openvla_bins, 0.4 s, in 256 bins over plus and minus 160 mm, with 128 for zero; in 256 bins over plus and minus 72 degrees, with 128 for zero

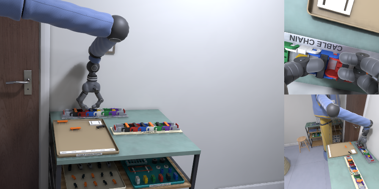R -321 86 1907, -13 95 29, -87 3 -49, 25, tips 0 -25 158, 15 22 160, -15 22 160. Base. Camera 717, 10 -95 -29

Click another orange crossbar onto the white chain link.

117 147 62 133 72 111 40 128 128 128 128 128 128 128 128 128 128 128 128
